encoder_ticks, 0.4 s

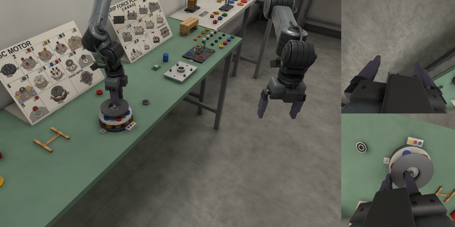R joints -2 35 -10 80 -64 -52 -7, 345 -383 85, 0 0 -100, 98 -19 0, 37. L joints 25 -4 -8 69 2 -94 6, 570 169 218, 0 0 -100, 0 -100 0, 94. Torso joints 683. Base. Camera 1244 -185 788, -76 2 -65, 0 100 3
2022,2442,1937,2963,1319,1453,1965,37,2333,2007,1957,2829,2076,979,2120,94,683,0,0,2048

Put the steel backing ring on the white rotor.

2021,2443,1934,2962,1331,1456,1958,28,2334,2007,1957,2829,2076,979,2120,94,684,0,0,2048
